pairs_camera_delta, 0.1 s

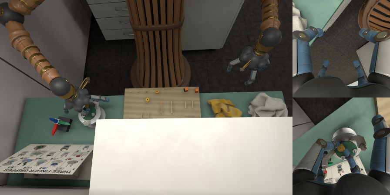R -336 48 1078, 11 33 94, 25 90 -35, 19, tips 0 -20 178, 120 0 175, 1 19 178, -119 0 175. L 559 -162 1080, 10 33 94, -99 2 10, 150, tips 0 85 179, 85 0 179, 0 -84 179, -84 0 179. Base. Camera 1125, -10 -33 -94

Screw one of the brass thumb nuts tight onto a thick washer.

R: position x=+0 y=+0 z=+0 rotation rx=+2.6 ry=+8.2 rz=+23.0 grip=-15 thumb thumb_x=+0 thumb_y=+10 thumb_z=-5 index index_x=-4 index_y=+0 index_z=+2 middle middle_x=-4 middle_y=-15 middle_z=-8 ring ring_x=+4 ring_y=+0 ring_z=+2 | L: position x=+0 y=+0 z=+0 grip=+1 thumb thumb_x=+0 thumb_y=+0 thumb_z=+0 index index_x=+0 index_y=+0 index_z=+0 middle middle_x=+0 middle_y=+0 middle_z=+0 ring ring_x=+0 ring_y=+0 ring_z=+0 | base forward=+0 left=+0 turn_left=+0.0
